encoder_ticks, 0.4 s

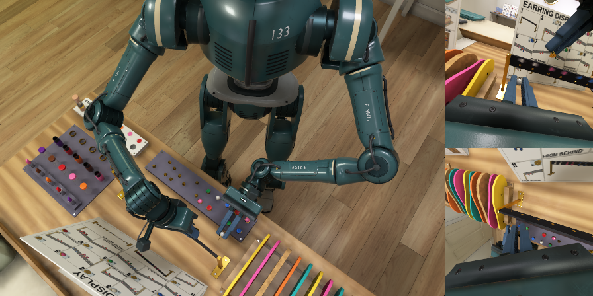R joints 47 31 -49 93 69 -83 -128, 498 -90 178, 7 44 -90, -11 -89 -44, 6. L joints 58 24 -115 102 -34 -63 -66, 467 -15 114, 86 -43 -28, -43 -90 4, 11. Torso joints 478. Base. Camera 698 47 1037, -47 -10 -88, -17 99 -3
2587,2397,1490,3104,2838,1103,597,6,2712,2317,740,3203,1658,1326,1296,11,478,0,0,2048

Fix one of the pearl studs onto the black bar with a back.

2709,2215,1497,2673,2947,1020,530,6,2660,2276,722,3047,1395,1296,1459,0,479,0,0,2048
